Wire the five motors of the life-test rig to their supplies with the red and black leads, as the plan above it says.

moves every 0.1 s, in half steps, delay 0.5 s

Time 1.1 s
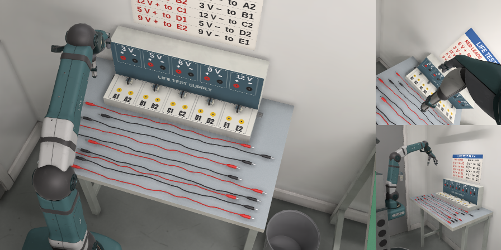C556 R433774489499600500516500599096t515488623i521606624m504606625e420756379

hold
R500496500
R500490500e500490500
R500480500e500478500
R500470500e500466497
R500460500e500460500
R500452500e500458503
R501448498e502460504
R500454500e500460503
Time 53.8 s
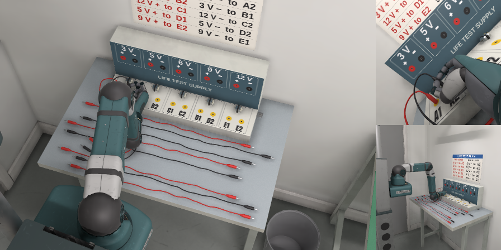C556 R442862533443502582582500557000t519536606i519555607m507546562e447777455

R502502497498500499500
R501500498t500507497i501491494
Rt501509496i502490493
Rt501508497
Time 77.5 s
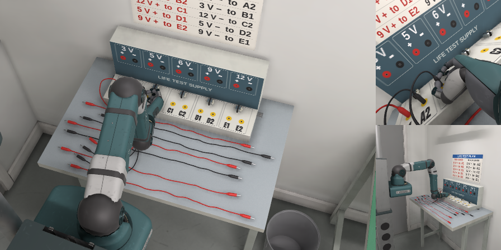C556 R458866528452522585587501549000t516535606i520556608m506545562e456770453

hold
R498502499i500495500
Ri501495500
R500506500i500499500
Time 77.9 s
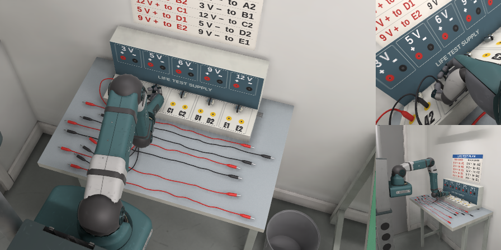C556 R458862528452523585587500549007t514531606i518561608m506545563e456767452

R500508500t501506498i501497497m500500499
R500512500t501511495i501493494m500500497
R500516500t501509496i501494496
R500520500500500500500t500508496i502492495m500500497
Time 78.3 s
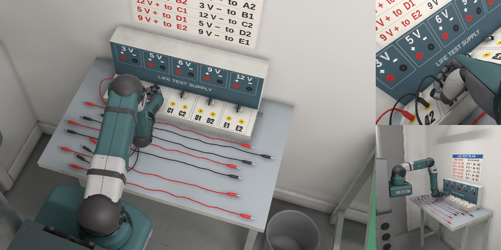C556 R458862528452523585587500549003t517532606i519554608m506543574e456766452

R500520500t500509496i502490494m500500497
R498516499t500511495i502488493m500500497
Rt499508496i500491494
R500510500t499502499i500497499m500500501
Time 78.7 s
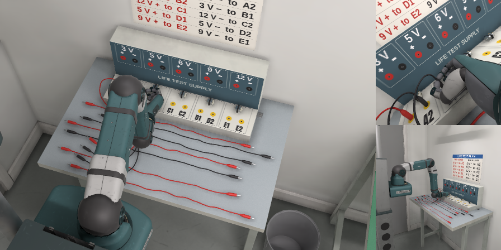C556 R458863529452522585587500549000t518535605i519554607m506543572e456768453

R500508500t499498500i500501500m500500502
R500504500t499496500i500503500
R500498500t499494500i500506500m500500501
R500490500t498491501i499511500m500500502
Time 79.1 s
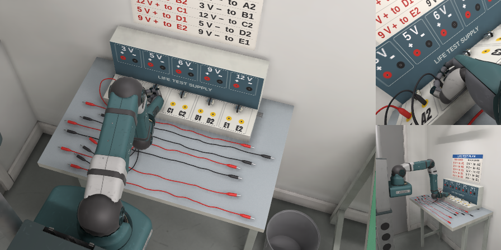C556 R458865529452522585587500549000t520535605i520554607m506543569e456770453

R500486500t498494501i498510500m500500503
Rt499499501i498505500m500500503
hold
Rt500502500m500500501
Ri499500500
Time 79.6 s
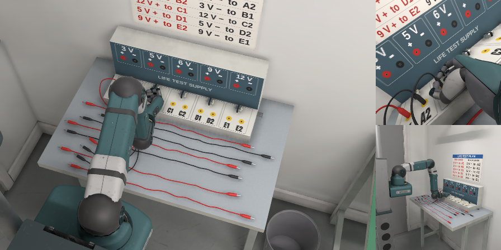C556 R458865529452523585587500549005t519531605i520557607m506543570e456770453

hold
hold
R509494484498502499500
R518486466498504496500t500503499i501497499m500500499
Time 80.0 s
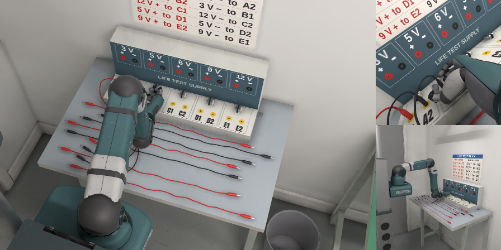C556 R458864529452522585587500549013t518527606i518566607m506543574e456768453

R530484450494504488500t499500500i500500501m500500501
R540488440489506479500t500503499i501497499m500500499
R547492435485506473500t500499500i500500501m500500501
R548496434482504471500t500500501
R547498435480504470500
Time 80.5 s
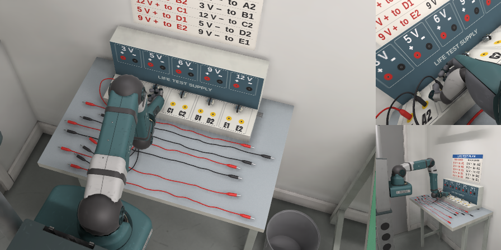C556 R459863526453523585588500548012t518528606i517566607m506543574e456767453

R547500435479502469500
R547502438477502470500
R548504441477502470500
R549504439476502472500
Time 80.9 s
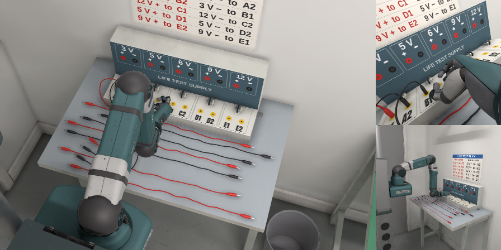C556 R468861513461538584589490545010t518529605i518564607m506543574e462760450

R549502439475500473500
R549500439475500473500
R549502439475500473500
R550502438472500474500
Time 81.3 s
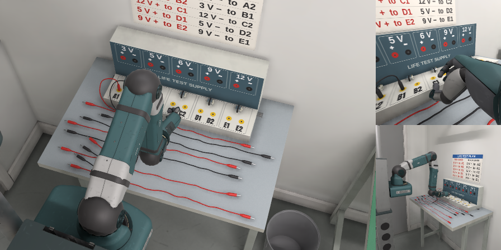C556 R479862499474559577586478546010t517529607i518565608m506543574e469752445

R551502436471498475500
R553502434470498477500
R553504434469498479500
R554504433469498479500
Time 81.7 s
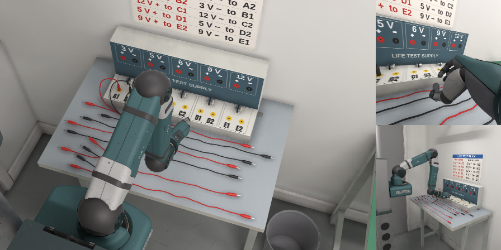C556 R490863485488576564581470551010t517529607i518565608m506543574e476746439

R555504431469498481500
R558504431468496483500
R559502429465496483500
R560502428465494486500
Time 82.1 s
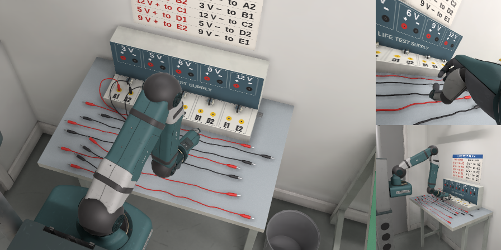C556 R501864470502589546574468559010t517529607i518565608m506543574e482740432

R560504428465494486500
R563506427466494489500
R564508426464492491500
R561514426466492492500
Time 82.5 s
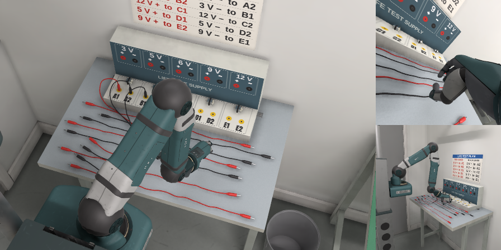C556 R513865455514596524568473568010t517529607i518565608m506543574e489735423

R553524430471492495500
R539536449480494497500
R525542471488496499500
R511538486
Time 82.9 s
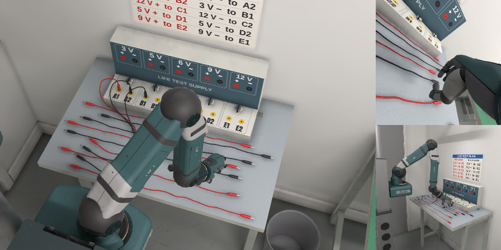C556 R525867439523597499563486576010t517529607i518565608m506543574e494731413

R505526494498500499500
R501512498
R500504500500500500500
hold
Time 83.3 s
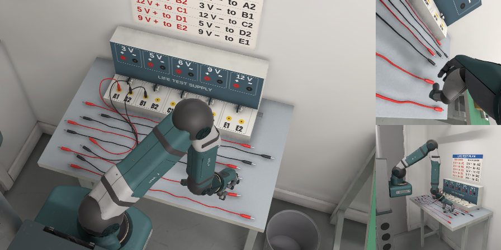C556 R535873426526595483558499581010t517529607i518565608m506543574e501733406

hold
hold
R506510509
R511520516
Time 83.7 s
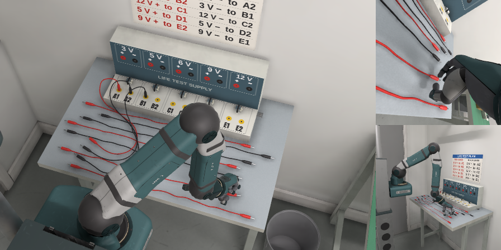C556 R536877425526595481558500581010t517529607i518565608m506543574e505738407

R507524513
R504520508500500500500t500505500i500495500
R500514503
R500508500500500500500i500495500
R498508499i500495501
hold
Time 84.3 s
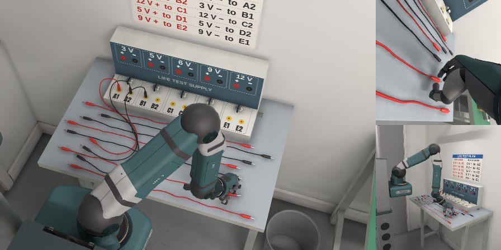C556 R537880426526595481558500582010t517529607i518565608m506543574e506740408

Rt500502500i500496501
Rt501500499i501498499
Rt501507496i501493496m500500497
Rt502512493i503488493
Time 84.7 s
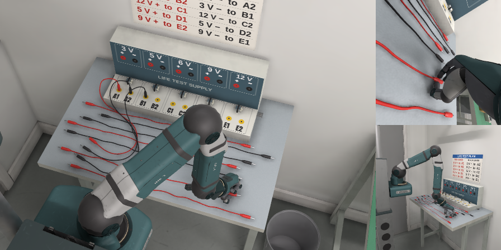C556 R538882427526595482558500582004t517533607i518561607m506543574e507743409

Rt502513493i503487493m500500497
Rt501513493i501486493m500500497
Rt502513494m500500497
Rm500500497
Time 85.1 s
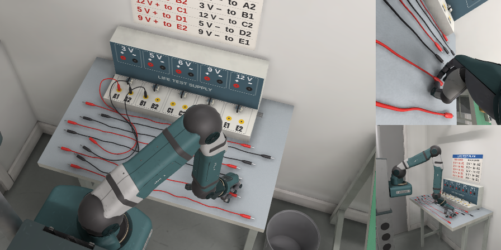C556 R538882428526595482558499582002t517534606i518558607m507543574e507743409

Rm500500497
hold
Rm500500497
hold
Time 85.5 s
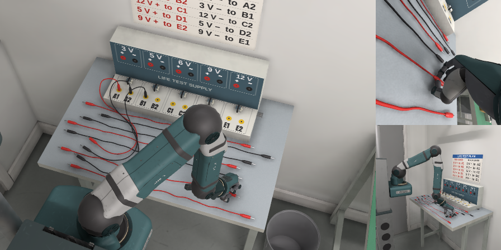C556 R537882428526595482558499582000t518537604i519556606m507543571e507743410

R501506496
R501500496m500501498
R501490496
R500472497
R497452500t502509496i502490494m500501499
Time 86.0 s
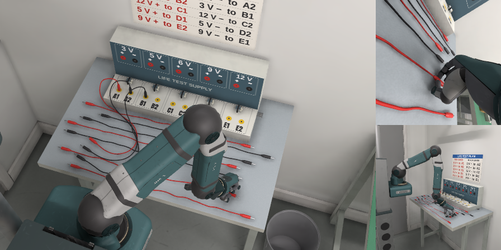C556 R537882428526595482558499582000t518537605i519556607m507543566e507743410

R486434512504500501500t501505498i501494496m500501498
R473422525510502500500t501504498m500501499
R456432544519502502500t501505498
R442450559526504502500t501507497i500492495
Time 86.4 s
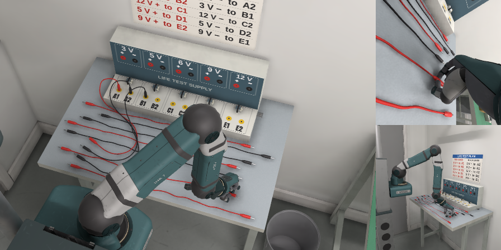C556 R537881427526595482558500582000t518537605i519556607m507544563e507742409

R433466567529502505500t501509496i501491494
R428476568531502506500t501510495i502489493
R422480566533500510500t502512494i503488492
R417482565532500511500t502513493i503487491
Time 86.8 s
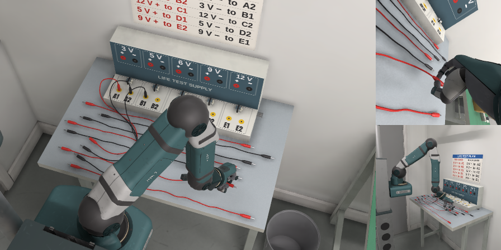C556 R533866431526596487558495581000t518536605i519556607m507545562e498730407

R414482563533498513500
R412484559533498515500t502515493i504485491
R412486559534496518500i503485491
R415486559533496520500
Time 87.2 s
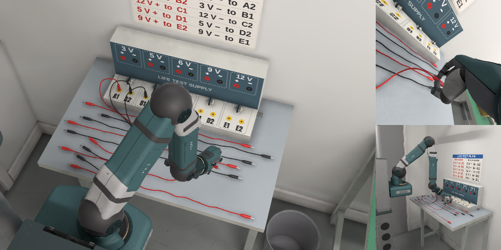C556 R519859446523597508560480577000t518536605i521556607m507545562e489725412

R416486557531494521500
R416486551530494520500
R415486546529492522500
R413486542528492526500
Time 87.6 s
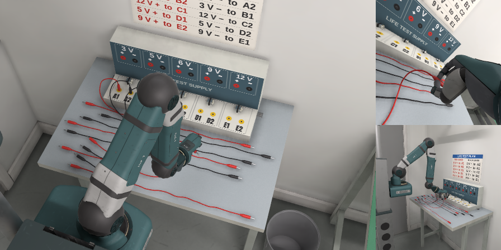C556 R499854461511593534562467571000t518537606i519556608m507545562e479727422

R414488540527492528500
R418490538525492527500
R432492539524494528500t501514492i503485489
R448494538523498530500
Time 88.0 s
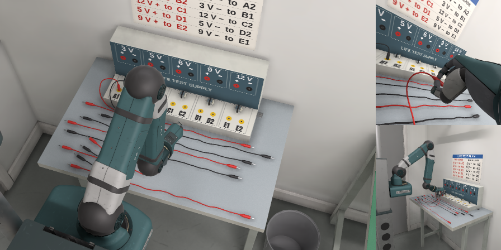C556 R483851472498585552565462566000t519537606i519556608m507545562e472730429

R467498543523500530500t501512493i503486490
R484502548523504530500t501511494i503487491
R497506553521506529500t500506497i502491494
R509508554521506529500t500505498i502492495
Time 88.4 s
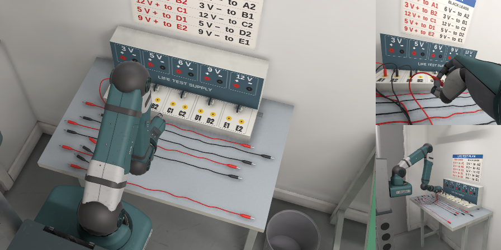C556 R465848481479572566569463562000t519537606i519556608m507545562e463735437

R516508555520508530500t500506497i502492494
R520510556520508530500t500506498i501492495
R523510555521506529500t500507497i501491494
R523510555521506529500t501509496i502490493
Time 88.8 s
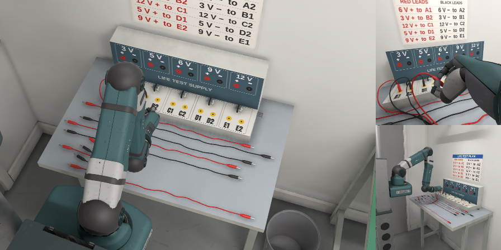C556 R459847492466553577577469556000t518537606i519556608m507545562e459742442

R523510555520504530500t502511495i503488492
R523514555520504530500t502513494i503487491
R522518554519502527500t502514493i504486490
R521522549516502525500t502515492i504485489
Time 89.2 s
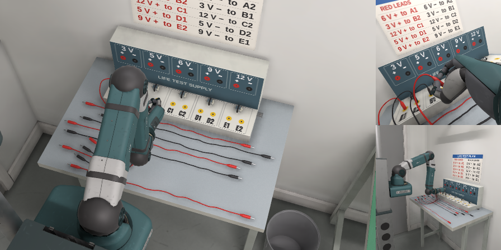C556 R462849504460532586586479547000t518536606i519555608m507545562e459751447

R518530539513502520500
R515536527509500514500
R509534514
R504526505
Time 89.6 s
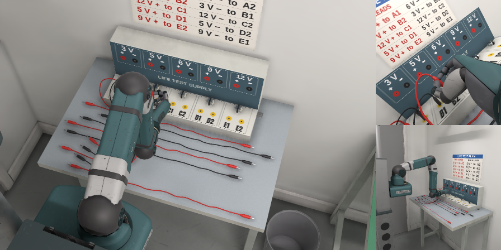C556 R466850517458509590590492543000t518536606i519556608m507545562e461761450

R501514498500500500500t501513494i503486490
Rt500508497i502490493
Rt500505498i502492495
hold
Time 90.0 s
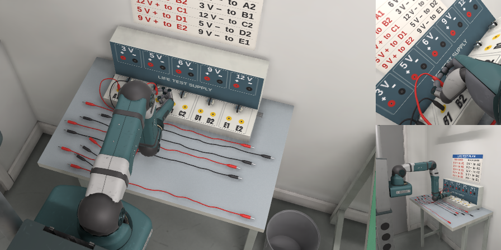C556 R469857525458495591591500542000t518536606i519556608m507545562e462774453

hold
hold
R499504502492500497500
R499510504486500495500
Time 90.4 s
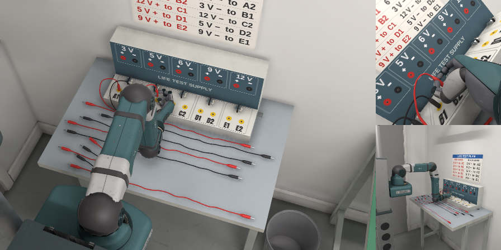C556 R469859525458495591591500542000t518536606i519556608m507545562e462777453

R499512504488500496500
R499512502
R500510500
R501508498
